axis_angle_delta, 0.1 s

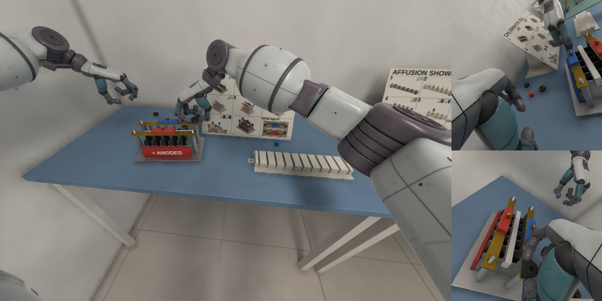R 708 343 112, 0 0 -100, -18 98 0, 14, tips 15 34 133, 35 82 135, 9 55 88. L 689 672 153, 11 -10 -99, -70 70 -14, 18, tips 25 -32 134, 25 -85 135, 9 -55 92. Camera 256 31 420, 71 28 -65, 37 -93 0

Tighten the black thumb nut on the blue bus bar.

right position: 0.0 0.0 0.0; gripper: 0.9; thumb: -0.9 0.3 0.0; index: 0.7 -0.4 0.0; middle: 0.0 0.0 0.0
left position: 0.0 0.0 0.0; gripper: 1.8; thumb: 0.0 0.0 0.0; index: 0.0 -0.1 0.0; middle: 0.0 0.0 0.0
